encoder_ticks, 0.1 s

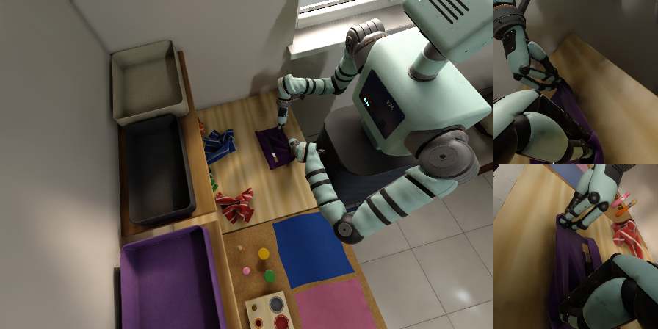R joints -6 13 3 128 82 -113 -9, 314 -206 42, -1 0 -100, 51 86 0, 0, tips 11 32 104, 17 35 103, 4 38 105. L joints 54 28 -75 110 65 -62 23, 307 -69 44, 0 -1 -100, -9 100 -1, 0, tips 12 -32 106, 18 -40 105, 3 -38 105. Torso joints 273. Base. Camera 568 332 955, -4 -40 -92, -96 25 -7
1982,2201,2079,3503,2979,762,1941,0,11,32,104,17,35,103,4,38,105,2657,2364,1195,3305,2788,1341,2311,0,12,-32,106,18,-40,105,3,-38,105,273,0,0,2048

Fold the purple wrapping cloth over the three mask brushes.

1971,2212,2069,3501,2968,789,1927,0,16,60,90,15,20,94,5,28,99,2653,2362,1190,3299,2787,1348,2298,0,17,-66,88,14,-20,94,4,-29,99,273,0,0,2048
